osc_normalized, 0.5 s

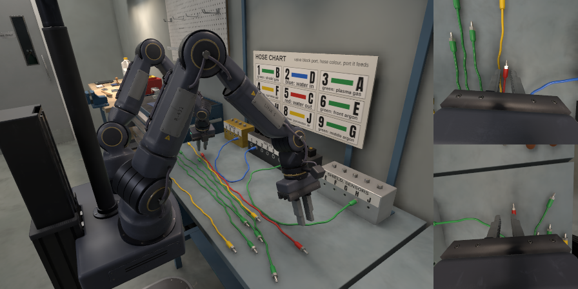R 433 -384 88, 0 -34 -94, -100 0 0, 22. L 449 290 50, 5 34 -94, 99 -14 0, 22. Base. Camera -25 -769 575, 43 81 -41, 87 -49 -7

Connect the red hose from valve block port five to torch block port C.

[-0.117, -0.016, -0.216, 0.000, 0.000, -0.013, 0.60, 0.000, 0.000, 0.000, 0.000, 0.000, 0.000, 0.60, 0.000, 0.000, 0.000]
